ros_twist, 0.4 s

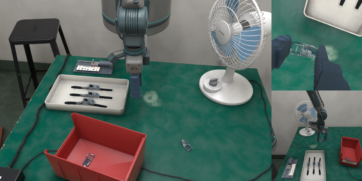R 559 64 869, -9 4 -100, -99 -6 9, 45. Camera 1236 135 1451, -74 -8 -67, -11 99 0

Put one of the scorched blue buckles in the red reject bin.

twist: {linear: {x: 0.177, y: -0.112, z: 0.090}, angular: {x: 0.08, y: -0.07, z: -0.08}}
gripper: {position: 0.036}
